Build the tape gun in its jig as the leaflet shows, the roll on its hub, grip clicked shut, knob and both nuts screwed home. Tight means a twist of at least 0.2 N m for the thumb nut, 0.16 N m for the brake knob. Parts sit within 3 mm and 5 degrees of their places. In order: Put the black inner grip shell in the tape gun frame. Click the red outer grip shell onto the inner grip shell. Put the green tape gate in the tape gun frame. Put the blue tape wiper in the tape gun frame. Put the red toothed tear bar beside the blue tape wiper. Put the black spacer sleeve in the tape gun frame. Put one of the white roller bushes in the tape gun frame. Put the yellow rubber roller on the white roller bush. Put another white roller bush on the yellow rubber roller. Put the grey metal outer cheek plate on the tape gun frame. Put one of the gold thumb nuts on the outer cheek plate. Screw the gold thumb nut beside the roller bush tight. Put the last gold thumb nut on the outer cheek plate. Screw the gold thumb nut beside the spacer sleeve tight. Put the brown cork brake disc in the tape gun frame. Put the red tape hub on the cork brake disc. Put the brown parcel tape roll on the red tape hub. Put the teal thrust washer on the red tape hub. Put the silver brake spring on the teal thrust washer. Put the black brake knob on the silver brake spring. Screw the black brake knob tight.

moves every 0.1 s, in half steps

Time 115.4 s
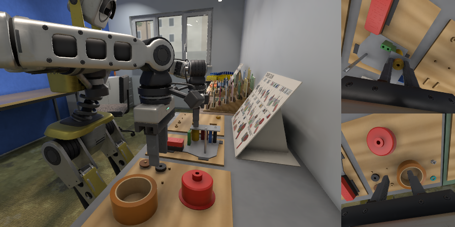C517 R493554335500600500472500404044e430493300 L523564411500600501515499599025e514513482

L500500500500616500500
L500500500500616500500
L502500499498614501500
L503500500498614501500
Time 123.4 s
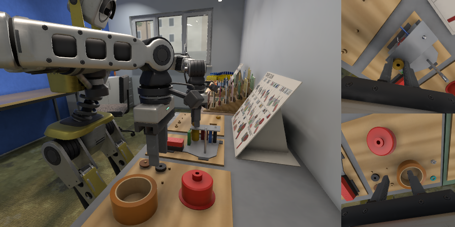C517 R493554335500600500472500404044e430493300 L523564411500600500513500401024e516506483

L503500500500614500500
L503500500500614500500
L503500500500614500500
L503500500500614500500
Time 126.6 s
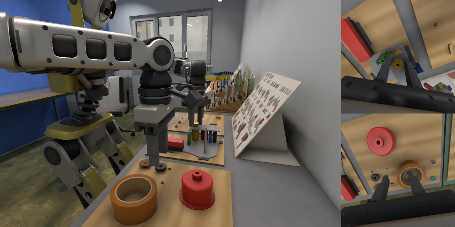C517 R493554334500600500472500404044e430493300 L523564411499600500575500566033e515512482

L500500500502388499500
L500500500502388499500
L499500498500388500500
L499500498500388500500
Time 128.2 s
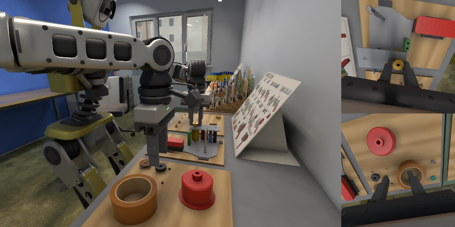C517 R493554334500600500472500404044e430493300 L523564411500600500411500545025e513518482

L500500500500610500500
L500500500500614500500
L500500500500614500500
L500502500500614500500
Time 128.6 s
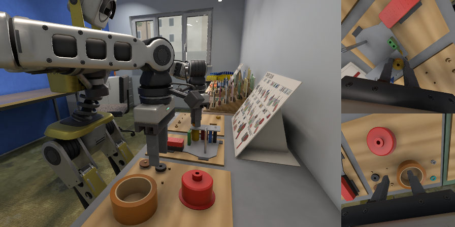C517 R493554334500600500472500404044e430493300 L523564411500600500475500597025e514515482

L500502500500614500500
L500502500500616500500
L500502500500616500500
L498502501500614500500
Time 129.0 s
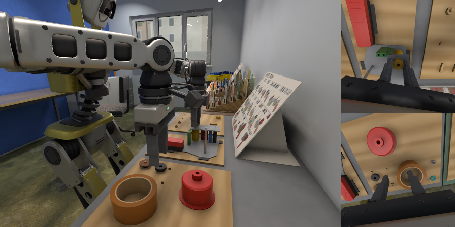C517 R493554335500600500472500404044e430493300 L523564411500600500558500581025e515512482

L498502501500614500500
L501502502500614500500
L501502502500614500500
L501502502500614500500
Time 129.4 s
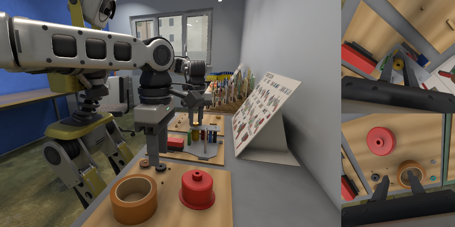C517 R493554334500600500472500404044e430493300 L523564411500600500600500508025e515510482

L501502502500614500500
L501502502500614500500
L501502502500614500500
L501502502500614500500
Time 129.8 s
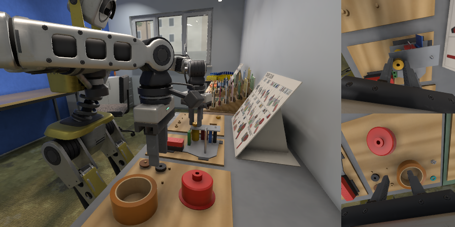C517 R493554334500600500472500404044e430493300 L523564411500600500571500429024e516507483

L501502502500616500500
L503502500500616500500
L503502500500614500500
L503502500500614500500
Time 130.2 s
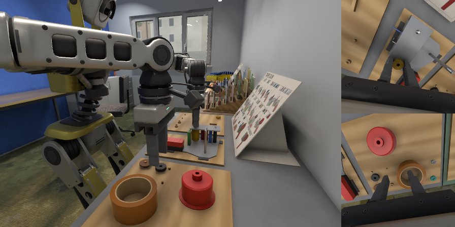C517 R493554335500600500472500404044e430493300 L523564411500600500491500400024e516506483

L503502500500614500500
L503502500500614500500
L503502500499614498500
L502502499499606498500
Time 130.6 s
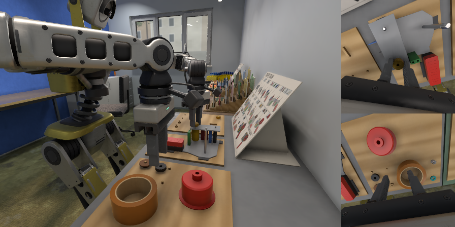C517 R493554335500600500472500404044e430493300 L523564411500600500418500443024e516504483

L502502499500566500500
L502502499500524500500
hold
hold
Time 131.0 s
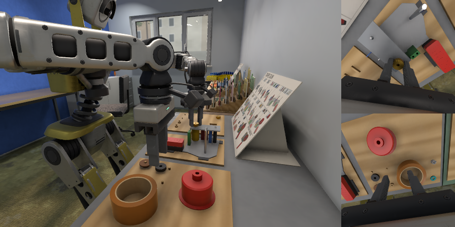C517 R493554335500600500472500404044e430493300 L523564411500600500405500470024e516504483

L502502499500498500514
L502502499500498500509
hold
hold
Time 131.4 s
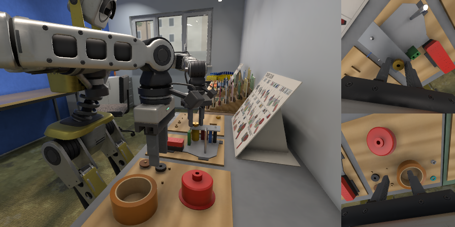C517 R493554334500600500472500404044e430493300 L523565411500600500405500469033e516504482

L500498500500492500500
L500498500500452500500
L500500500500410500500
L500500500500392500500
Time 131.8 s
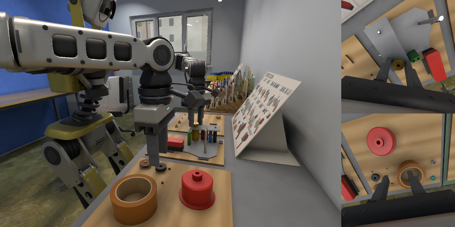C517 R493554334500600500472500404044e430493300 L523564411500600500422500438033e516504482

L502500499500388500500
L502500499500388500500
L500500500502388499500
L500500500502388499500
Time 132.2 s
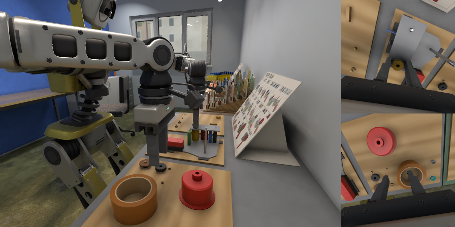C517 R493554335500600500472500404044e430493300 L524564411500600500495500400033e516506482

L500500500500388500500
L500500500499388498500
L498500501499388498500
L498500501500388500500
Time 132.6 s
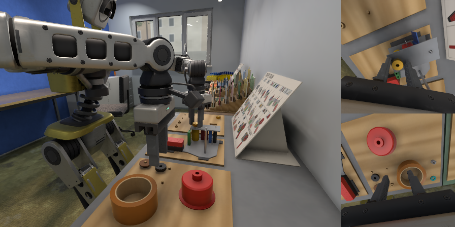C517 R493554334500600500472500404044e430493300 L523564411500600500572500430033e515508482

L500500500500388500500e500500500
L499500498500388500500
L499500498500388500500
L500500500500388500500
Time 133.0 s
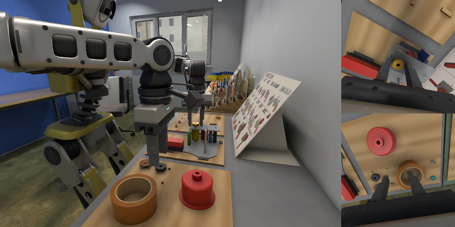C517 R493554334500600500472500404044e430493300 L523564411500600501600500508033e515509482

L500500500500388500500
L500500500500388500500
L501502502500388500500
L500500500500388500500
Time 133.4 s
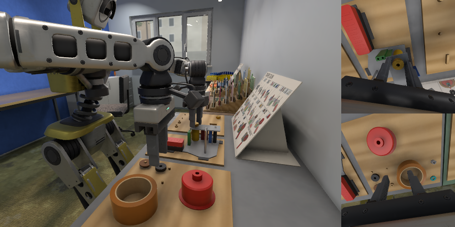C517 R493554334500600500472500404044e430493300 L523564411499600500559500581033e515512482

L500500500500388500500
L500500500502388499500
L500500500502388499500
L499498498500388500500
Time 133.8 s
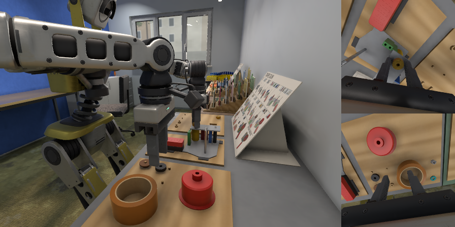C517 R493554334500600500472500404044e430493300 L523564411500600500478500598033e514514482

L500498500500388500500
L500500500500388500500
L500502500500392500500
L500500500500422500500
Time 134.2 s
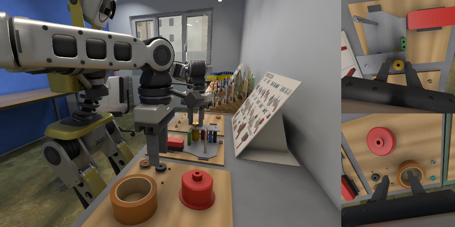C517 R493554335500600500472500404044e430493300 L523564411500600500413500549033e513517482

L500500500500458500467
L500500500500482500500
hold
hold
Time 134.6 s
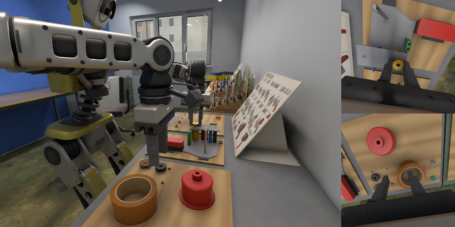C517 R493554335500600500472500404044e430493300 L523564411500600500405500530025e513518482

L502500499500508500500
L502500499500548500500
L502500499500592500500
L502500499500610500500
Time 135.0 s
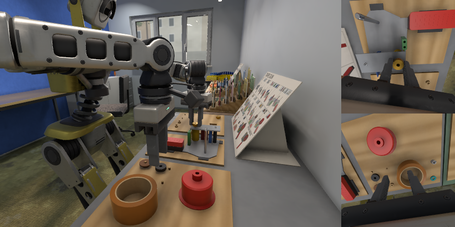C517 R493554335500600500472500404044e430493300 L523564411500600500421500562025e513517482

L502502499500614500500
L502502499500614500500
L500502500500614500500
L500502500500614500500
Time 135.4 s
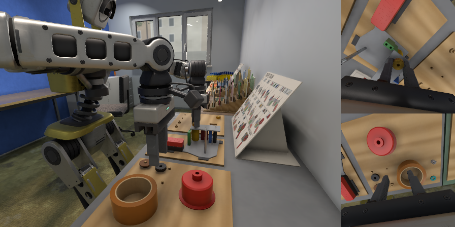C517 R493554335500600500472500404044e430493300 L523564411500600500495500600025e514514482

L500502500500614500500
L502502499500614500500
L503502500500614500500
L502502499500614500500
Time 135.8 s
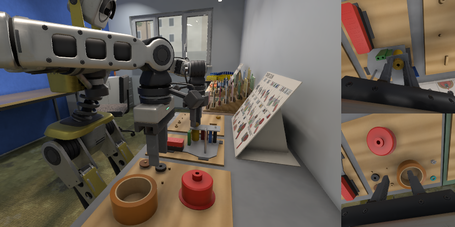C517 R493554335500600500472500404044e430493300 L523564411500600500573500569025e515511482

L500502500500614500500
L500502500500614500500
L500502500500614500500
L501502502500614500500
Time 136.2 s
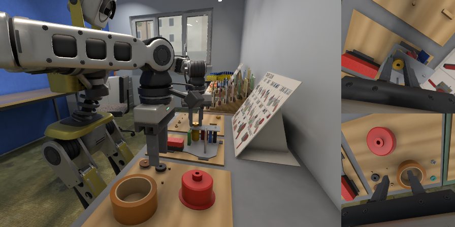C517 R493554334500600500472500404044e430493300 L523564411500600500600500490025e515509482

L503502500500606500500
L503502500500568500500
L503500500
hold
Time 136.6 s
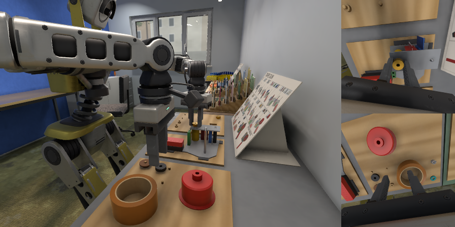C517 R493554335500600500472500404044e430493300 L523565411500600500582500443025e516508482

L503500500
L503500500500506500500
L503500500500538500500
L502500499500566500500
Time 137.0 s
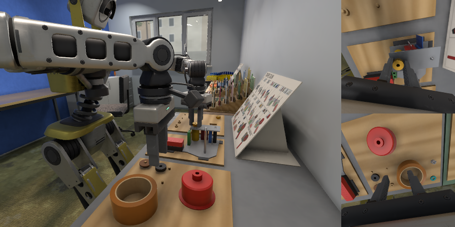C517 R493554335500600500472500404044e430493300 L523565411500600500578500438025e516507482

L502500499500550500500
hold
hold
L503500500499502498500
hold
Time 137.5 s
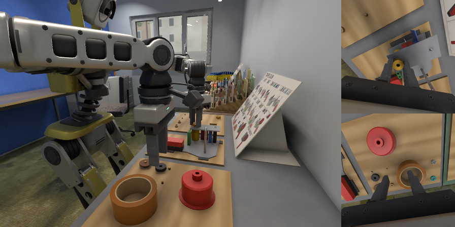C517 R493554334500600500472500404044e430493300 L523565411500600500558500418024e516507482

hold
L503500500502502499515
L503500500502502499509
L502500499
hold
